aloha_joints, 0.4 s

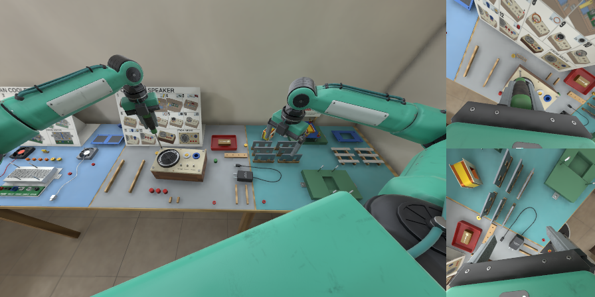R joints 77 79 -73 129 90 -94 -61, 425 -374 185, 0 0 -100, -94 -34 0, 110. L joints 93 23 -87 81 90 -94 60, 667 83 223, 4 1 -100, 2 -100 -1, 29. Torso joints 624. Base. Head -20 49. Camera 128 -29 610, 62 -23 -75, -34 -94 0
[1.619, 0.399, -1.510, 1.419, 1.563, -1.642, 1.040, 0.26, 1.336, 1.378, -1.272, 2.245, 1.574, -1.646, -1.058, 1.00, 0.624, 0.000, 0.000, 0.000, -0.351, 0.849]

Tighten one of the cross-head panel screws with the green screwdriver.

[1.594, 0.403, -1.487, 1.421, 1.565, -1.632, 0.089, 0.00, 1.331, 1.378, -1.276, 2.244, 1.568, -1.640, -1.059, 1.00, 0.626, 0.000, 0.000, 0.000, -0.352, 0.849]
